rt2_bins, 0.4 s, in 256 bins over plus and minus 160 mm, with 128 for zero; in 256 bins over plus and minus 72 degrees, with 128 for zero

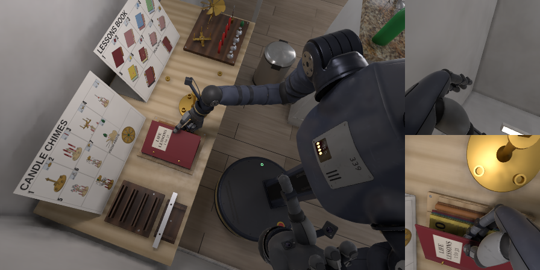R 450 -284 70, 81 41 -41, -28 -34 -90, 0, tips 15 38 124, 24 53 126, 5 53 125, -11 43 56, -22 41 51. L 319 82 620, 16 -70 70, -3 -71 -70, 96, tips 15 12 123, 21 -106 124, 4 -106 125, -13 -107 122, -28 -104 102. Camera 462 65 898, -12 -35 -93, -98 20 6

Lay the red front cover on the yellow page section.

0 129 131 125 103 142 126 201 128 119 129 128 138 128 128 137 129 129 125 131 129 126 130 128 128 128 128 128 128 0 128 128 128 128 128 128 128 128 128 128 128 128 128 128 128
